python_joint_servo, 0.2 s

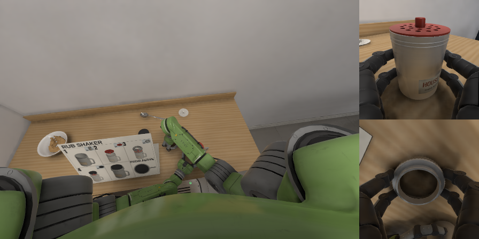R joints -34 -27 59 60 143 114 -134, 375 -1 16, 0 0 -100, 64 -77 0, 71, tips 19 -44 146, 18 43 146, -18 42 146, -18 -44 146. L joints -79 -41 38 61 44 48 32, 288 -136 48, 70 -71 -9, -71 -71 0, 68, tips 19 41 146, 18 -43 146, -18 -43 146, -18 41 146. Torso joints 833. Base. Head -8 60. Camera 97 -9 803, 49 -7 -87, -14 -99 0
right.servo_j([-0.586, -0.463, 1.037, 1.050, 2.491, 1.987, -2.335])
right.gripper.move(0.071)
right.move_thumb(0.019, -0.044, 0.146)
right.move_index(0.018, 0.043, 0.146)
right.move_middle(-0.018, 0.042, 0.146)
right.move_ring(-0.018, -0.044, 0.146)
left.servo_j([-1.375, -0.710, 0.669, 1.058, 0.772, 0.838, 0.557])
left.gripper.move(0.068)
left.move_thumb(0.019, 0.041, 0.146)
left.move_index(0.018, -0.043, 0.146)
left.move_middle(-0.018, -0.043, 0.146)
left.move_ring(-0.018, 0.041, 0.146)
torso.move(0.833)
base.move(0.000, 0.000, 0.000)
head.move(-0.140, 1.048)

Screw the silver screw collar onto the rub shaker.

right.servo_j([-0.585, -0.463, 1.043, 1.051, 2.486, 1.995, -2.340])
right.gripper.move(0.056)
right.move_thumb(0.018, -0.009, 0.138)
right.move_index(0.018, -0.008, 0.128)
right.move_middle(-0.018, -0.008, 0.128)
right.move_ring(-0.018, 0.008, 0.128)
left.servo_j([-1.375, -0.711, 0.668, 1.058, 0.772, 0.838, 0.557])
left.gripper.move(0.053)
left.move_thumb(0.019, 0.007, 0.137)
left.move_index(0.018, 0.008, 0.129)
left.move_middle(-0.018, 0.007, 0.130)
left.move_ring(-0.018, -0.007, 0.129)
